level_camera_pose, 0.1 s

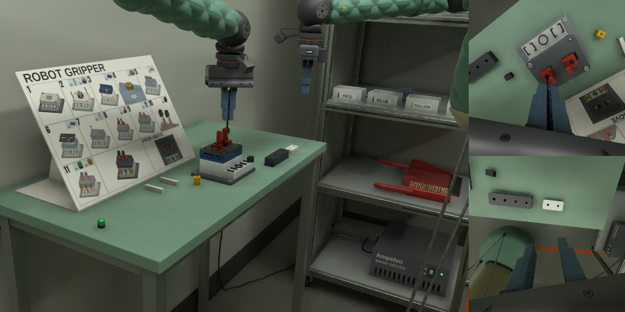R 206 233 1306, 0 100 0, 17 0 99, 30. L -5 280 1158, -1 100 0, -97 -1 -25, 3. Base. Camera 1224, 1 32 95, 100 -4 0
R551558577500600500517500599030 L499570539499600500403499475003 B500500500

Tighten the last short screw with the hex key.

L499570539500600500400499509000
